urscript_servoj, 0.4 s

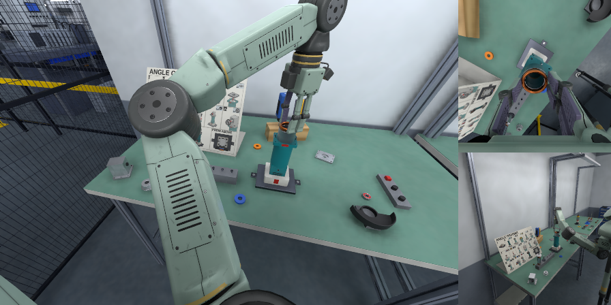R joints -54 120 70 83 61 112 9, 700 43 245, -2 1 -100, -76 -65 0, 48. Torso joints 618. Base. Head 23 39. Camera 235 34 479, 71 31 -63, 39 -92 0
servoj([-0.9473, 2.0899, 1.2142, 1.4563, 1.0579, 1.9569, 0.1656])
rq_move(154)
set_torso([0.618])
set_base([0.000, 0.000, 0.0000])
set_head([0.4052, 0.6796])

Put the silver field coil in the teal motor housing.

servoj([-0.9495, 2.0864, 1.2151, 1.4626, 1.0595, 1.9526, 0.1635])
rq_move(174)
